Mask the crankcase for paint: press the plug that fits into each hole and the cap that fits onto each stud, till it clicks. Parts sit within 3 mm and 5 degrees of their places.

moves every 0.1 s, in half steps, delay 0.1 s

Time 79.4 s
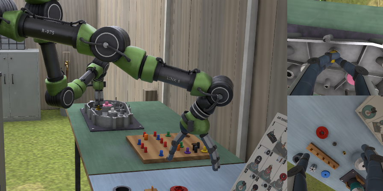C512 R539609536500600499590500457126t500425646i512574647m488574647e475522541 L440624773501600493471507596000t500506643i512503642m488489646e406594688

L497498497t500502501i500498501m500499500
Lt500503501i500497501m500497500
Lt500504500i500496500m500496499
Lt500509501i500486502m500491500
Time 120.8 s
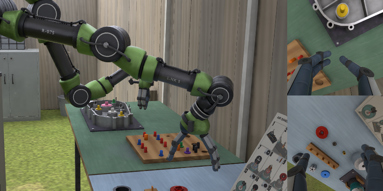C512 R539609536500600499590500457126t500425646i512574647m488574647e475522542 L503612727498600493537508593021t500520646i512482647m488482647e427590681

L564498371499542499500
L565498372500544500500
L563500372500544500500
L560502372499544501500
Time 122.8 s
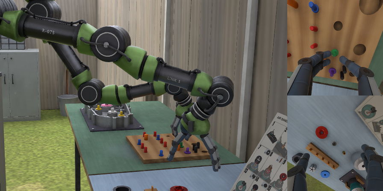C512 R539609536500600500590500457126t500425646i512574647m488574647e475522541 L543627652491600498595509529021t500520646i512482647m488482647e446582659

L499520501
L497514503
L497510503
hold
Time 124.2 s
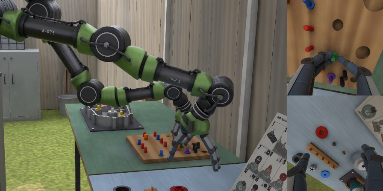C512 R539609536500600500590500457126t500425646i512574647m488574647e475522541 L543632652492600498595509529011t500515646i512487647m488486647e445582659

Lt500495500i500506500m500506500
Lt500495500i500506500m500506500
Lt500499499i500502499m500502499
Lt500496498i500503498m500503498
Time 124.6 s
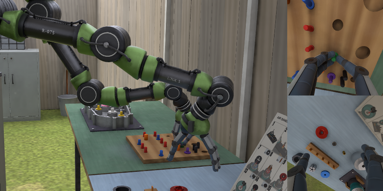C512 R539609536500600500590500457126t500425646i512574647m488574647e475522541 L543632652492600498595509529002t500510646i512492648m488491648e445582659

hold
Lt500495498i500504498m500504498
Li500504499
hold
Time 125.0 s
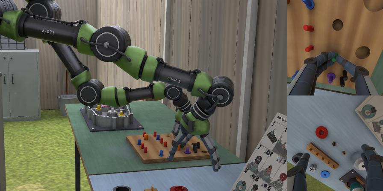C512 R539609536500600500590500457126t500425646i512574647m488574647e475522541 L543632652492600498595509529001t500510645i512493646m488491647e445582659

hold
L499490501
L499484501
L499474501
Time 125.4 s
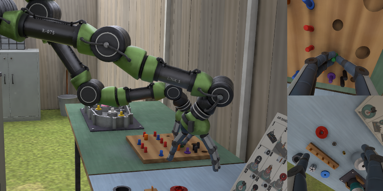C512 R539609536500600500590500457126t500425646i512574647m488574647e475522541 L543632652491600498595509529000t500510645i512494647m488491646e445582659

L496468502
L496458502
L496452502
L493444504500498500500
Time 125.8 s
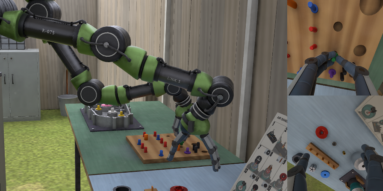C512 R539609536500600500590500457126t500425646i512574647m488574647e475522541 L543626653492600498595508529000t500510645i512494647m488491646e445582659

L486440509500496500500
L474438522500492500500
L459440538500488500500
L438448557500482500500
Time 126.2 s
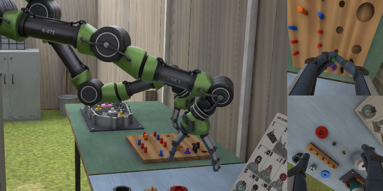C512 R539609536500600500590500457126t500425646i512574647m488574647e475522541 L540617655492600498595508531000t500510645i512494647m488491646e445582660

L423458573500476500500
L408468584501472501500
L402476589501472501500
L400482592501470501500
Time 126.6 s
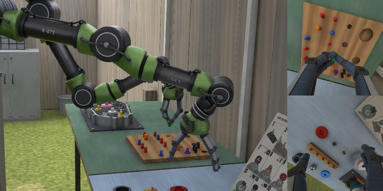C512 R539609536500600500590500457126t500425646i512574647m488574647e475522541 L528610666493600497590508543000t500510645i512494647m488491646e438586663

L400488592501470501500
L402494595501470501500
L405498595501470501500
L404502594500470500500
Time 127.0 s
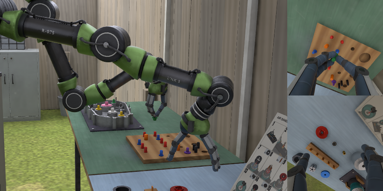C512 R539609536500600500590500457126t500425646i512574647m488574647e475522541 L513608681494600496581507558000t500510645i512494647m488491646e427591668

L401502594500470500500
L397502590500470500500
L395502588501470501500
L398502588501470501500
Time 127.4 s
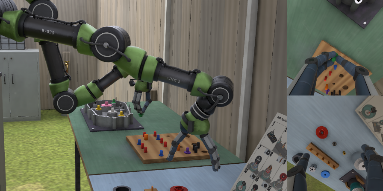C512 R539609536500600500590500457126t500425646i512574647m488574647e475522541 L497609696495600495570507571000t500510645i512494647m488491646e415595670

L401500588501470501500
L399500589501470501500
L399500589501470501500
L401502588501470501500
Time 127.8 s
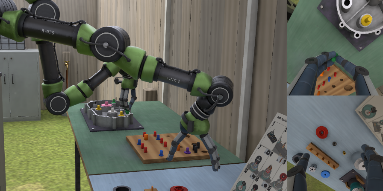C512 R539609536500600500590500457126t500425646i512574647m488574647e475522541 L481609711495600494557508582000t500510645i512494647m488491646e406596670

L409502585501472501500
L416502578501474501500
L426504570501478501500
L437506559501480501500
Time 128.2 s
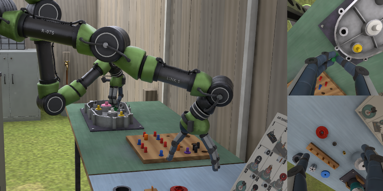C512 R539609536500600500590500457126t500425646i512574647m488574647e475522541 L466610724496600493544508590000t500510645i512494647m488491646e400597670

L448508550501484501500
L456512541500486500500
L460516534500490500500
L470522524501492499500
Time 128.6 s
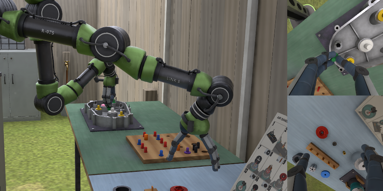C512 R539609536500600499590500457126t500425646i512574647m488574647e475522541 L458611733497600493535508593000t500510645i512494647m488491646e398597669

L481526515
L489526506
L494524503501498501500
L496518502
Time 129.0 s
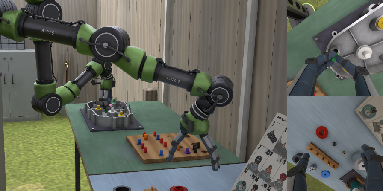C512 R539609536500600499590500457126t500425646i512574647m488574647e475522541 L455615735497600493533507594000t500510645i512494647m488491646e396597667

L496514502
L496510502
hold
hold
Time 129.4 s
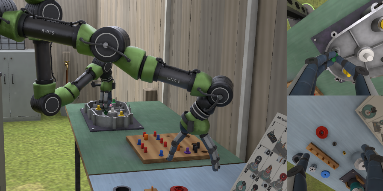C512 R539609536500600499590500457126t500425646i512574647m488574647e475522541 L454618735497600493532507594000t500510645i512494647m488491646e396597667

L497500500
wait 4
L499500499
L500502497
L501504499
L500506500
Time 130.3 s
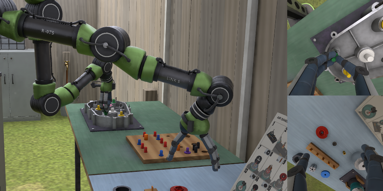C512 R539609536500600499590500457126t500425646i512574647m488574647e475522541 L454618735497600494532507594000t500510645i512494647m488491646e395597666

L497508500
L497510500
L497510497
L499510499
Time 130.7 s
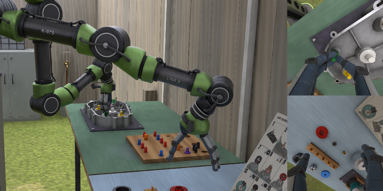C512 R539609536500600499590500457126t500425646i512574647m488574647e475522541 L454620735497600494532507594000t500510645i512494647m488491646e395597666

L499510499
L499508499
hold
L497502500
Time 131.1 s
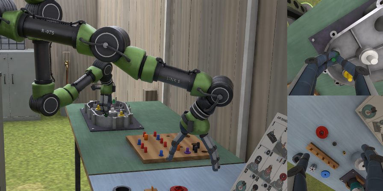C512 R539609536500600499590500457126t500425646i512574647m488574647e475522541 L455622735497600494532507595000t500510645i512494647m488491646e394597665

hold
hold
hold
L499502499t500495498i500504498m500505498
L499504499t500494498m500506498
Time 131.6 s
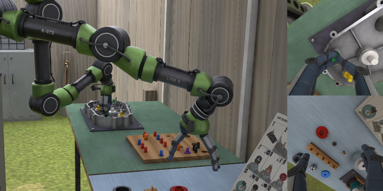C512 R539609536500600499590500457126t500425646i512574647m488574647e475522541 L454622735497600494532507594000t500510645i512494647m488491646e394597665

L499506499t500493498i500505498
L499506499
L499508499
L497508500
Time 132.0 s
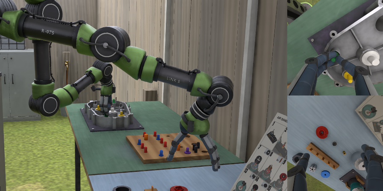C512 R539609536500600499590500457126t500425646i512574647m488574647e475522541 L455623735497600494532507595000t500509645i512494646m488492646e394597665

L497508500
L497510500
hold
hold
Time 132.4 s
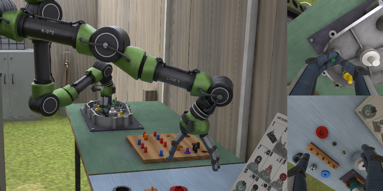C512 R539609536500600499590500457126t500425646i512574647m488574647e475522542 L455624736497600494532507595000t500508645i512495646m488492646e394597665

hold
L496504499
L496498499
L496494499
L497492500
hold
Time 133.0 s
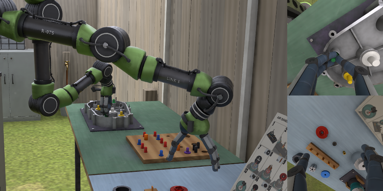C512 R539609536500600499590500457126t500425646i512574647m488574647e475522541 L455623736497600494532507595000t500508645i512495646m488492646e394597665

hold
L496494499
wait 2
Lt500495497i500502498m500504498
Lt500500499i500497500m500500499
Lt500505500i500492501m500495500
Lt500506500i500491501m500494500
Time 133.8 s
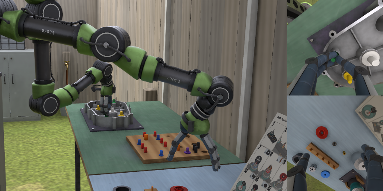C512 R539609536500600499590500457126t500425646i512574647m488574647e475522541 L455623736497600494532507595000t500509645i512495646m488492647e394597665

Lt500506500i500491501m500494500
Lt500503500m500495500
Li500498500m500498500
hold
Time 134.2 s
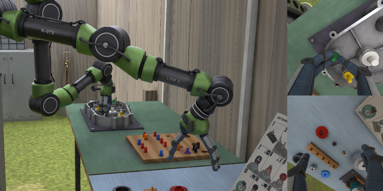C512 R539609536500600499590500457126t500425646i512574647m488574647e475522542 L454623736497600494532507595013t500515645i512485647m488485646e394597665

Li500501500m500501500
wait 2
L497492500
L497486500
L497476500
L499470499
